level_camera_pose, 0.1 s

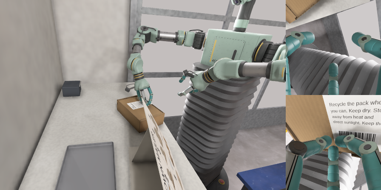R 61 458 819, 36 90 -25, 13 22 97, 7, tips 0 -12 147, 10 6 146, -10 6 146. L 238 313 742, -39 67 63, -35 -74 57, 67, tips 0 41 147, 36 -21 147, -36 -21 146. Base. Camera 549, 4 44 90, 100 -8 0
R515614455536590475513522597007t500500500i500500500m500500500 L560578436461567563465426557067t500500500i500500500m500500500 B500500500

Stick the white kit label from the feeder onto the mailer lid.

R515615455536590475513522597008i500500501
